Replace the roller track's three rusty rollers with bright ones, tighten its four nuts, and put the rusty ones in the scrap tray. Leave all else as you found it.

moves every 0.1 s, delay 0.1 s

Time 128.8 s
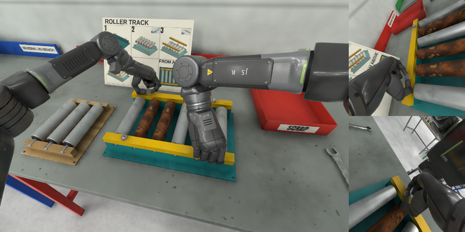C545 R523597309500600500531500405005t518532606i518559607m506544572r490540564l479539558e571530289 L473597378500600500405500470005t518468606i518440608m507456573r490460565l478461559e411553307

R501498499501488500500m500500497r500500497l501500498 L500499498501492500500t500494498i501507497m500500497r500500497l501499497e494495497
R501499498501475500500m500500497r500500497l501501498 L499499498501483500500m500500497r500500497
R501498497500466500500m500500497r500500497l500500498 L499498498500477500500m500500497r500500497l500500498
R501499498500464499500m500500497l500500498e487495500 L500499499500476500500m500500497r500500497l500500498
R501499498500464499500m500500497r500501497l500500498 L500499499500476500500
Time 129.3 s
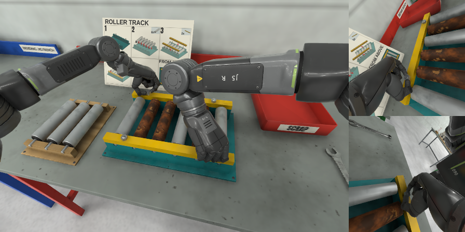C545 R523597309500600500563500423004t518532606i518559608m506544567r490540559l479540554e568529289 L473597377500600500415500447004t517467606i518441608m507456568r490460560l479460555e407551304

R501498497500464500500 L500498498500476500500m500500497r500499497l500499498
R502499498500465500500m500501498l500501498 L500499498500476500500
R502499498501464500500e500490497 L500498499500476501500
R502499497501464500500m500501498r499501499l500501499e497479492 L500498499500476500500t501495497m500499498r500499499l500499499
R502498498500464500500e499477491 L500498498501476500500e503491501
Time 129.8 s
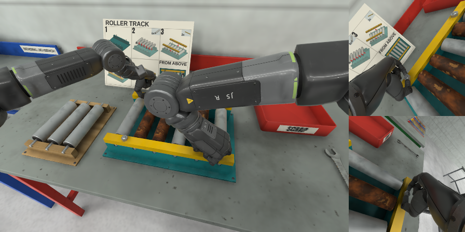C545 R523597309500600500597500477005t518532606i518559608m506545564r490541557l479541551e566526289 L473598377499600499445499416004t517468607i518441608m507456564r490459557l478459552e404547303

R502498498500464500500 L500498498500475500500
R502498498500464500500r500502499 L501498498500475500500r499499499
R502500498500464500500 L501499498500476500500
R502499498500464500500 L501499499500476500500
R502499498500464501500 L501499498500476501500
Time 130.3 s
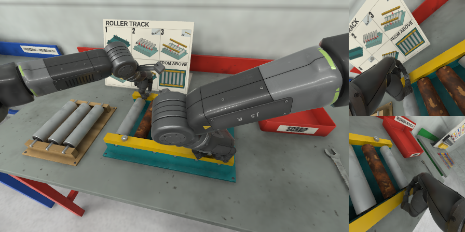C545 R523597309501600500591499541005t519533606i518559608m506545562r490543556l478541551e569518285 L473598377500600500486500401005t518467606i518441608m507455563r490458556l478458551e406543304

R502499499500464501500e526501494 L501498498500476501500e516493508
R502499499500465500500 L501499498500476500500
R502499499501465500500 L501499499500476500500
R502498499501464501500 L501499499500476500500
R502499499500464501500 L501499499500476500500
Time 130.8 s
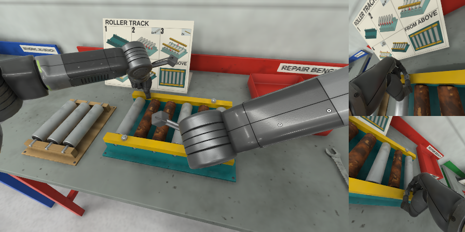C545 R523597309501600500547499588005t519533606i518559608m506545562r490543556l478541551e582517281 L473597376500600500529500404005t517467606i518441608m507455563r489458556l478458551e414541307

R502499499500464501500 L501499499499476500500e523497508
R501499498500464501500t498504498 L501499499499476500500
R501499498500464501500 L501499499500475501500
R501500499500465500500 L501499499500476501500
R501500499500476501500 L501499499499484500500
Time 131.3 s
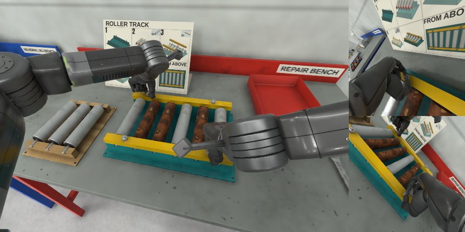C545 R523597310500600500484500599005t518533606i518560608m506545562r490543556l478541551e599521274 L473598376500600500567500426005t517467606i518441608m507455563r489458556l478458551e424541312

R501499498500490501500
hold
R501498498 L500499500500500500500
hold
R501498498
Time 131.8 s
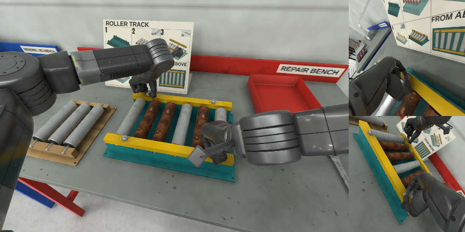C545 R523597310500600501469499595005t517533606i518560608m506545562r490543556l478541551e605522271 L473598376500600500574500433005t517467606i518441608m507455563r489458556l478458551e428541313

hold
hold
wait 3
R500499499500500500500 L500499499500500500500
hold
hold
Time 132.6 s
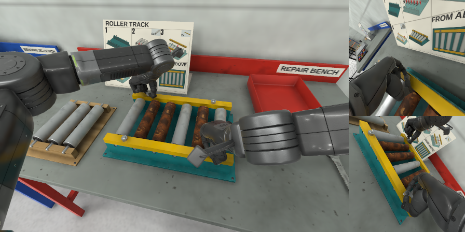C545 R523597310501600501468499595005t517533606i518560608m506545562r490543556l478541551e604522271 L473598376499600500574501433005t517467606i518441608m507455563r489458556l478458551e428541313

hold
R500499499500500500500 L500499499500500500500
hold
hold
hold
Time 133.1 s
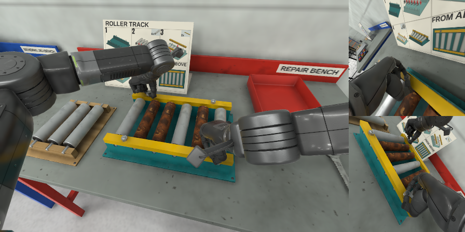C545 R523597310501600501468499595005t517533606i518560608m506545562r490543556l478541551e604522271 L473598376499600501574501433005t517467606i518441608m507455563r489458556l478458551e428541313

Rt500502499i502493497 Lt501496498i501506497
Rt500501500i501497499 Lt500498499i500502499
Rt500499500i500501500 Lt500501500i500499500
Li500499500
Rt500498500i499502500 Lt500502500i500499500
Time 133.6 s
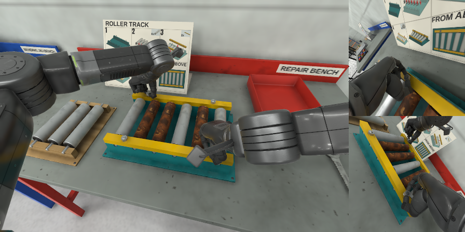C545 R523597310501600501468499595006t517532607i518561609m506545562r490543556l478541551e604522271 L473598376499600500574501433006t517468607i518439608m507455563r489458556l478458551e428541313

Rt500497500i499502500 Lt500503500i500498500
Rt500494501i499506499m500500501r500499501l500500501 Lt500506501i499494500m500500501r500500501l500500501
Rt500493501i499507499m500499505r500498504l500500503 Lt500509501i499492499m500501505r500500503
Rt500496500m500498507r500499503l500499503 Lt500504499m500502507r500501503l501502505
Rm500498508r500499506l501498505 Lt500501499m500501507r500502507l501501503
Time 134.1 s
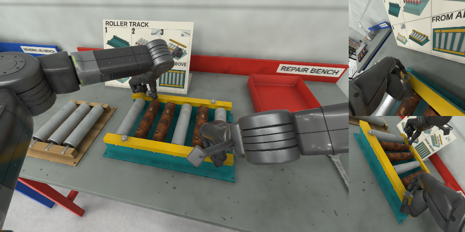C545 R523597310501600501468499595015t517526607i517567608m506545564r490542557l478541552e604522271 L473598376499600500574501433016t517475607i517433608m507456565r490458557l478458552e428541313

R500499499500502500500t500500499m500500506l500499503 L500498499500501500500m500500506l501503504
R501499498499518501500m500501504l500500503 L500498499499512499500t500499500r500500504l501502503
R502499498499537501500r500500502l500500502 L500499500499524499500r500500502
R501499497500547500500m500500501r500500502 L499499500500531500500m500500501r500500502
R500499498501548500500m500500501e455491521 L499499500500532500500l500499501
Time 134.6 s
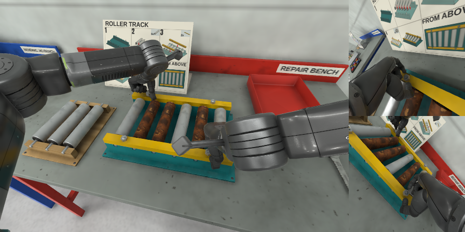C545 R523597310499600500502500600018t517524606i517570608m506544573r490541564l478540558e599521274 L473598376500600499557500418018t517476606i517430607m507457573r490460565l479462558e423541312

R500499498501548500500r500500501l501500501 L500499500500532500500e474500490
R500498499500549499500r500499501 L500499500500532499500l500499501
R499499498499549499500 L501499500500532499500
R499499498500549499500 L501497500500532499500
R500499498500549500500e469506511 L501498499500532500500e483504491
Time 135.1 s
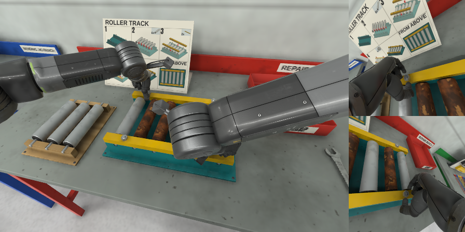C545 R523596309500600500578500563018t517524606i517570608m506544574r490540566l479540559e578519283 L473597376500600499503499400017t517476606i517430607m507457574r490460566l479461559e411542306

R500499498500548500500e473501506 L500499499501532500500
R500499498500548500500e474497503 L500498500501532500500
R499500499500548500500e483509506 L500500499500532500500
R499499500500547500500e495520509 L501499500500532499500
R500500500499547500500 L502500500500532500500
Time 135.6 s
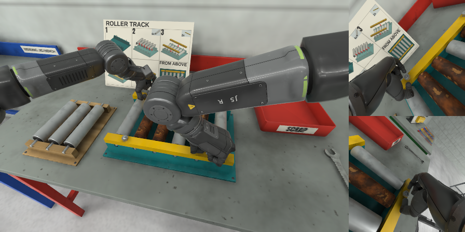C545 R523597310500600501599500488018t517524606i517570608m506544574r490540566l479540559e565521287 L473598377499600500452499412017t517476606i517430607m507457574r490460566l479461559e404545303

R501499500500548500500 L502496500501532500500
R501500499500548500500 L502498498500532500500
R500500499500548500500 L501499499500532500500
R500500500500546500500 L501500500500531500500e520508511
R501500500500530500500 L501499499500521500500
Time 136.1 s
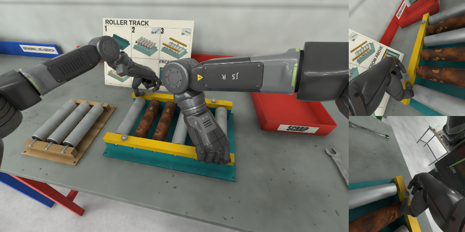C545 R523596309501600500555500416018t517524606i517570608m506544574r490540566l479540559e568528289 L473597378499600500412500452017t517476606i517430607m507457574r490460566l479461559e407551305

L501498499
R500499498
hold
hold
Rt500502500i500498500 Lt500498500i500502500
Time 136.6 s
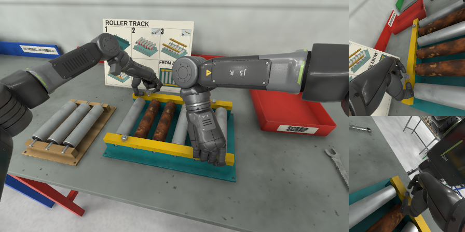C545 R523597310501600500531499405018t517524606i517570608m506544574r490540566l479540559e571530289 L473598378500600500405500469017t517476606i517430607m507457574r490460566l479461559e411552307

Rt501505500i501495500 Lt501495500i501505500
Ri501495500
Rt500503500i500495500 Li500505500
Ri500495500 Li500505500
Rt500501500i501495500 Lt500499500i501505500
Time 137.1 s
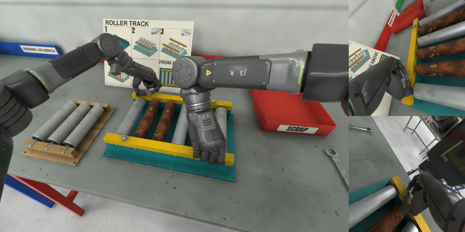C545 R523597310500600500531499405010t518529606i518564608m506544574r490540566l479540559e571530289 L473598378500600500405500469010t518471607i518436608m507457574r490460566l479461559e411552307

Rt500502500i501495500 Lt499498500i500502500
Rt500504500i501495500 Lt500496500i500499500
Rt500500499i500499499 Lt500496500
Rt500502499i500497498m500500499r500500499
Rt501504498i501495497m500500497r500500497l500500497 Lt500500499i500504499
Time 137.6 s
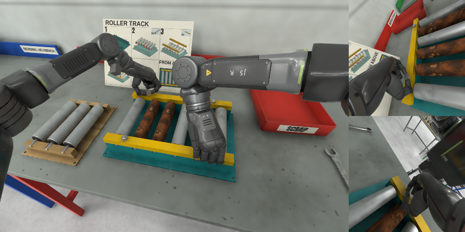C545 R523597310501600500531499405007t517530606i518560608m506544574r490540566l479540559e571530289 L473598378500600500405500469005t517467607i518437608m507457574r490460566l479461559e411552307

Rt501506498i501494497 Lt500498498i501506498m500500497r500500497l500500498
R501499499500499501500m500500497r500500497 Lt500496497i501508497
R501499498501487500500t500506498i501492497m500500497r500500497l501500498 L500499498500492500500i501506497m500500497r500500497l501500497
R501499498501474500500m500500497l501501498 L500498498500482500500t501495498i501506497m500500497r500500497
R501499498500466500500m500500497r500500497l500501498 L499498498501477500500t501494498i501506498m500500497l501499498
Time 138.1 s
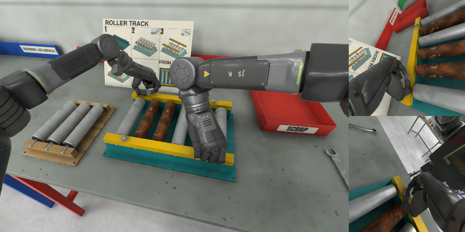C545 R523597309500600500543500410005t518532607i518559608m507544569r490540561l479540555e570529289 L473598378500600500408499462004t517467606i518440607m507457570r490460563l479461557e410552306

R501499498500464500500 L500498498501476500500m500500497r500500497l500500498
R501499498500464500500t500506497m500500497r500501497l500500498 L500498498500476500500m500500497l500500498
R501499498500464500500e493492498 L500498498500475500500m500500497r500499497l500500498e495488496
R501499498500464500500m500500497l500501498 L500498498500475500500
R501499498501464500500 L501498498500476500500i501506497m500499498r500499498l500499498
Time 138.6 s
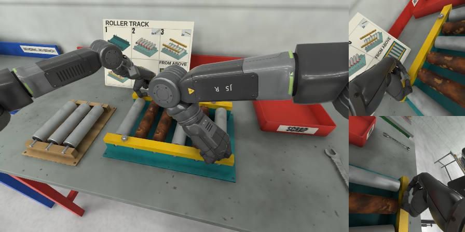C545 R523597310500600500589500454005t518532607i518559609m507544565r490541558l479541552e566528289 L473598378500600500432500426004t517467606i518440608m507457565r490459559l479460553e404548303

R501499498500464500500m500501498r499501499e499482493 L501499498500476500500
R502499498500464500500e499478491 L500498498500476500500
R502499498500465500500 L500498498500476500500m500499499r500499499l500499499e507491503
R502499498500464500500r500502499l500500499 L501498499500476501500
R502499498500464500500 L501498499500476501500
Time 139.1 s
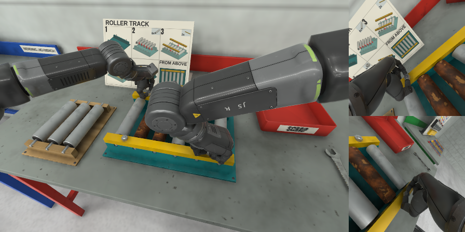C545 R523597309500600500599500511006t518532607i518559609m507545563r490542557l478542552e566519286 L473598377500600499466499406005t517467606i518440608m507455564r490458557l478459552e405544303

R502500498500464500500 L501499498500476500500r500499499
R502499498500465501500e524501495 L501499498500476500500
R502499498500465501500 L501499498500475500500
R502499498500464501500 L501499499500475501500e518494508
R502499498501463500500 L501498499500476501500
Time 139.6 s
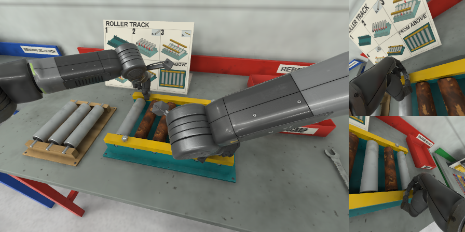C545 R523597310500600500568500573005t519532607i518559609m507545563r490543556l478542551e577517283 L473598376500600500513500401005t517467606i518440607m507455563r490457556l478458551e411542306

R502499498501464500500 L501499499500476500500
R502499498500465500500 L501499499500476500500
R502499499500465501500 L501499499500476500500
R502500499500464501500 L501499499499475500500
R502500499500464501500 L501498499499475500500e525498508
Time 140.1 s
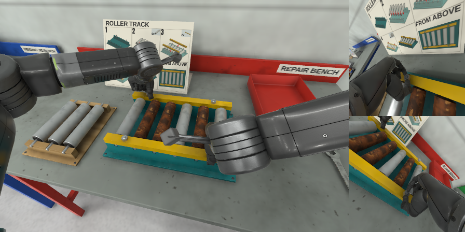C545 R523597310501600500516499599005t519532607i518560609m507545563r490543556l478542551e593518277 L473598376500600500550500413005t517468606i518440607m507455563r490457556l478458551e420540310

R502499499500465501500e532508481 L501499499499477500500
R502499498500477501500 L501498500500485501500
R502499498500491501500t498504498i502491495
R502499498 L500499500499498500500
R502498498
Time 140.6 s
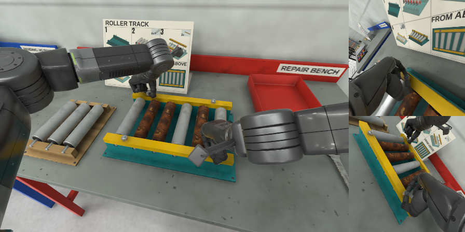C545 R523596310500600501469499595005t518533606i518560609m507545563r490543556l478542551e604521270 L473598376499600500574500432005t516467606i518440608m507455563r490457556l478458551e428539312

hold
hold
hold
Lt503494497i501505498
hold
hold
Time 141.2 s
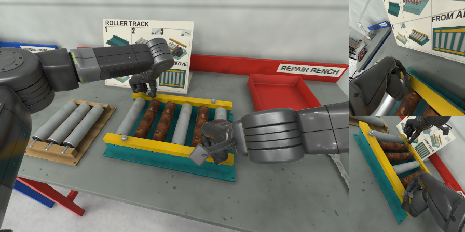C545 R523596310500600501468499595005t517533606i518560609m507545563r490543556l478542551e605521270 L473598376500600499574500433005t516468607i518440608m507455563r490457556l478458551e429539313

hold
R501499499500500500500 L501499499500500500500
hold
hold
hold
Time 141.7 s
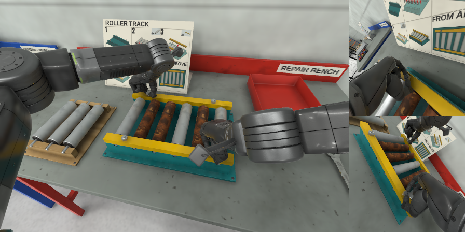C545 R523596310501600501468499595005t517533606i518560609m507545563r490543556l478542551e605521270 L473598376499600500575500433005t517467606i518440608m507455563r490457556l478458551e429539313

R501499499500500500500 L501499499500500500500
hold
hold
hold
Rt500503499i501493496 Lt502495498i501504498
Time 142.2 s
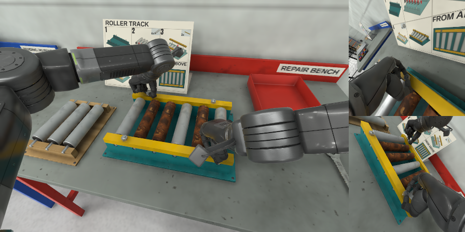C545 R523596310501600501467499594005t517533606i518560609m507545563r490543556l478542551e604521270 L473598376499600500575501434005t517467606i518440608m507455563r490457556l478458551e429539313

Rt500501500i500497499 Lt500498499i500501499
Rt500499500i500501500 Lt500501500i500499500
Rt500498500 Lt500502500i500499500
Rt500497500i500502499 L500499499t500503500i500499500
Rt500497500i500502500 Li499498500
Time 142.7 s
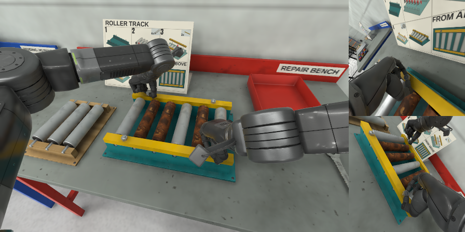C545 R523596310501600501467499594007t517531606i518562610m507545563r490543556l478542551e604521270 L473598376499600500575501434008t517469607i518438608m507455563r490457556l478458551e429539313

R500499499t500495500i500507499m500500502r500499501l500499501 Lt500505500i499494500m500501502r500501501l500501501
Rt500493501i499508499m500499506r500499502 Lt500506501i499493500m500501505r500503503l501502503
Rt500496500i499505499m500498507r500498506l500499504 Lt500504500m500502507r500502506l501502505
Rm500499507r500499504 Lm500501507
R500499499500504501500m500500505r500499507l501499506 L500499499500502500500m499500505r500500503
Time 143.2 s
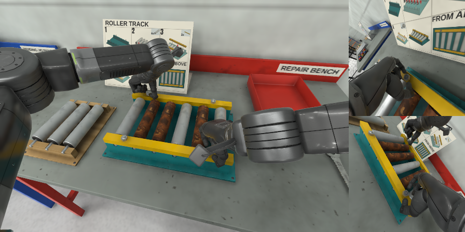C545 R523596310501600501467499595018t517524607i517570608m507543569r490541560l478540553e604521270 L473598375499600500575500433017t517476607i517431608m507457569r490460561l479461555e428539313

R501499498499521501500r500499505 L500499500499514499500m499499503r500500502l500500502
R501499497499538501500m500500502r500499503l501499504 L500499501499526499500m500500502r500500502
R499499496500547500500r500500501e458489522 L499499501500531500500r500500502l500500502
R499500497500549499500r500500501 L499499500501532500500m500500501r500500502l500500502
R499500498500549499500 L499498500501532500500r500500502
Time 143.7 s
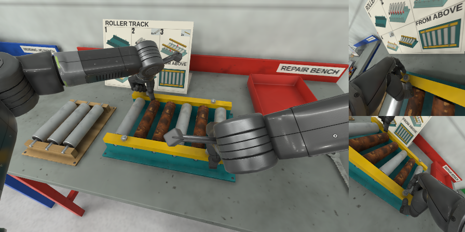C545 R523596309499600500521500598018t517524606i517570608m507543574r490540565l479539559e595519276 L473598376499600499546499411017t517476607i517431608m506457574r490460564l479461558e421540310

R500500498500549500500 L500499500500532499500l500500501e476502490
R500500498500549500500 L501499500500532499500
R500500498500549499500e464504512 L501498499500532500500
R499501498500548499500 L501499499500532500500e483506492
R499500499500548499500 L500498500500532500500
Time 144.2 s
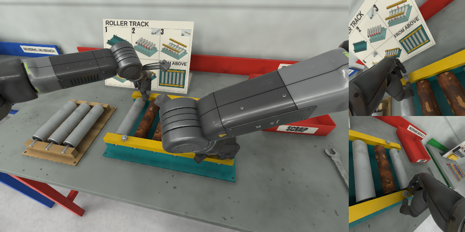C545 R523596309500600500589500546018t517524606i517570608m507543574r490540566l479539560e574518284 L473598376499600499490499401017t517476607i517431608m506456574r490460566l479461559e409541305

R500499499500548500500 L501496500501532499500
R501501498499549500500 L501500499500532499500
R501500499500548500500 L501499500500532500500
R500500500500548500500 L501498500500532500500
R500500500500547500500 L501499499500532500500
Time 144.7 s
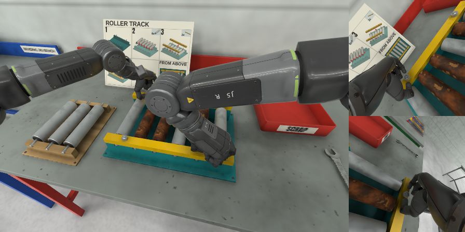C545 R523597309500600500592500462018t517524606i517570608m507543574r490540566l479539560e565524288 L473598378499600500437499422017t517476607i517431608m506456574r490460566l479461559e404546303

R500500500500548501500 L501499499500532500500
R500500500500548501500e511507501 L501499499501533500500
R500500500500544500500 L502499499501531500500e518508510
R500499499500528500500 L501499499500520500500
R500498499500511500500
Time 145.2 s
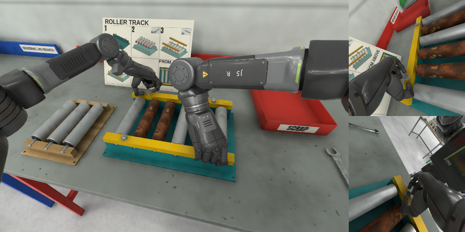C545 R523597309501600500535499406018t517524606i517570608m507543574r490540566l479539560e569528289 L473598378500600500406500467017t517476607i517431608m506456574r490460566l479461559e409552306

hold
hold
hold
Rt501505500i501495500 Lt501495500i501505500
hold
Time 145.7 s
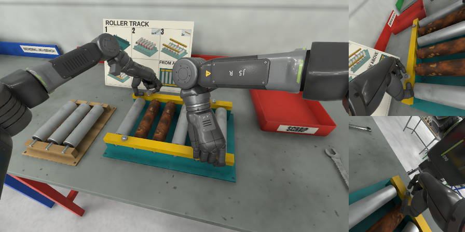C545 R523597310500600499531499405018t517524606i517570608m507543574r490540566l479539560e570529289 L473598378500600500405500469017t517476607i517431608m506456574r490460566l479461559e411552307

Ri500495500 Lt500496500i501505500
Rt500502500i500495500 Li500505500
Ri500495500 Lt499499500i500505500
Rt500502500i501495500 Lt500498500i500503500
Rt500503500i501494500 Lt500497500i500500499
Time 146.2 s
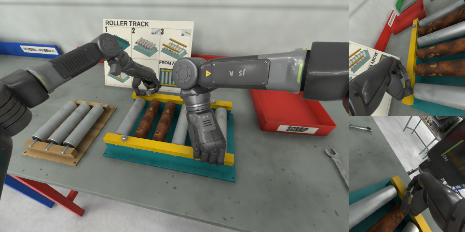C545 R523597310500600499531499405008t518530607i518561608m507543574r490540566l479539560e570529289 L473598378500600500405500469008t517470607i518438609m506457574r490460566l479461559e411552307

Rt500500499i500499499 Lt500496500
Rt500502499i500497498m500500499r500500499l500500499 Lt500496499
Rt501504498i501495497m500500497r500500497l500500497 Lt500501499i500501499
Rt501506498i501494497l501500497 Lt501500499i501504499m500500499r500500499
Rm500500497r500500497l501501497 Lt501497498i501506497m500500497r500500497l501500497
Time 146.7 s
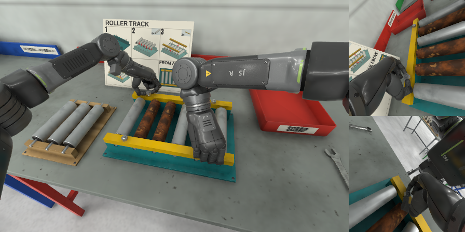C545 R523597310500600500531499405005t518531606i518559608m507543573r490540565l479539558e570528289 L473598378500600500405500469005t517467606i518437608m506456574r490460566l479461559e411552307

Rt500506498i501492497m500500497r500500497l501501497 Lt500495498i501507497
R501499498m500500497r500500497 Lt500495498m500500497r500500497
R501499498501493500500m500500497r500500497l500500498 L500498498501495500500m500500497r500500497l500500498
R501499498501479500500 L500498498501486500500t501495498m500500497l500500498
R501499498500468500500m500500497r500501497l500500498 L500498498500478500500m500500497r500500497l500499498
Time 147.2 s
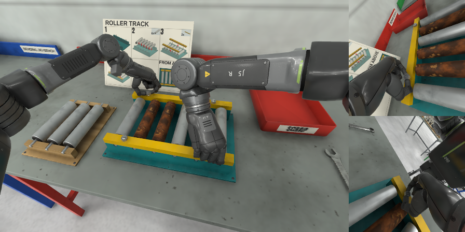C545 R523597309500600500538500408004t517532607i518559608m507543567r490540560l479540554e570528289 L473598378499600500407500464004t517467606i518439607m506456569r490460561l479461556e410552306

R501499497500464500500 L500498498500476500500m500500497l501499498
R501499497500464500500m500500497l500501499 L500498499500476500500m500500497r500499497l500499498
R502499497500464500500 L501498499500476500500e494488496
R502499497500464500500m500501498r500501499l500501499 L501498498500476500500m500500497l500499498
R502499498500464500500e498492497 L501498498500476500500m500499498r499499498
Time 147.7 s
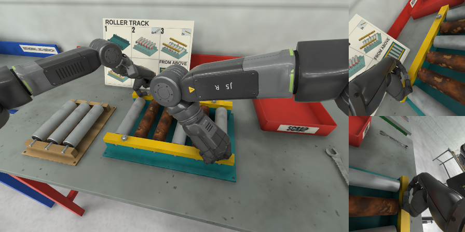C545 R523597309500600500586500449004t518532607i518559608m507543563r490541557l479541552e566526289 L473597377499600500430499429004t518467606i518439607m506456565r490459558l479459552e404547303

R502499498500464500500 L501498498500476500500
R502499498500464500500t500506496m500501500r499501499l500501500 L501498499501476500500
R502500498500464500500 L501498499500475500500m500499499r500498499l500499500
R502499498501464500500 L501498499500475500500
R502499498501464500500 L501498499500476500500
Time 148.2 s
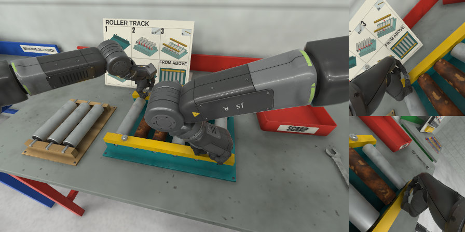C545 R523597309500600500599500512005t519532607i518559609m507545563r490542556l478542551e567522287 L473598377500600500467499406005t518467606i518440607m506455563r490457556l478458551e405542303

R502499498500464500500 L501498499500476500500
R502499498500464500500e519491492 L501498499500475501500e515493507
R503500498500464501500 L501498499500475501500
R503499498500464501500 L501498499500476500500
R502499498500464500500 L501498499499476500500
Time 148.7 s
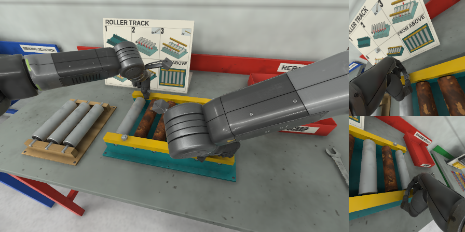C545 R523597309500600500576500565005t519533606i518559609m507545563r490542556l478542551e576518284 L473597376500600500505500400005t517467606i518440607m506455562r490457556l478458551e410539305

R502499498500465500500 L501498499499476500500e521495508
R502499498500464501500t498504498 L501498499500475501500
R502499498500463501500 L501498499500475501500
R502500499500464501500 L502499500499476500500
R501500499500464501500 L501498500499476500500
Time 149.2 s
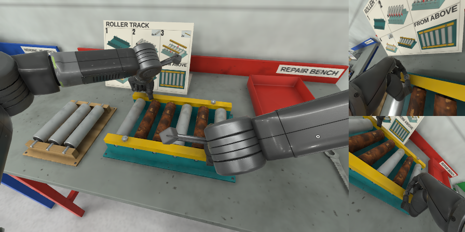C545 R523598310500600500514500599005t519533606i518560609m507545563r490542556l478542551e592519278 L473598376500600500550500414005t517467606i518440607m506455562r490457556l478458551e420538310

R501500498500464501500e533508481 L501498499499475500500
R502500498500471501500 L501498499500480500500e521500506
R502500498500486501500 L501498499500490500500
R502499497 L500498500
R502498497
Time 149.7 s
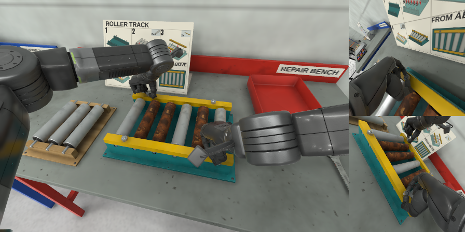C545 R523597310500600501469499595005t518533606i518560609m507545563r490542556l478542551e604522271 L473598376500600500574500433005t517467606i518440607m506455562r490457556l478458551e428538312

R502497497
Ri502491494 Lt502494496i500504499
hold
hold
L500498500499500500500
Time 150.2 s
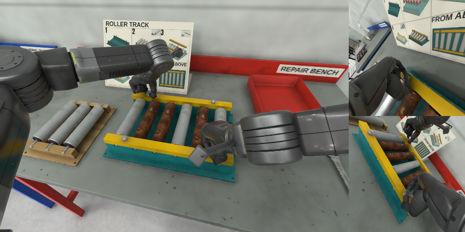C545 R523597310500600501469499595005t518533606i518560608m507545563r490542556l478542551e605522271 L474598376500600500574500433005t517467606i518440608m506455562r490457556l478458551e429538312

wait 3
R501499498 L500499499
R501499499
R501497499 L500498499
R501495499 L500497499
R501494499
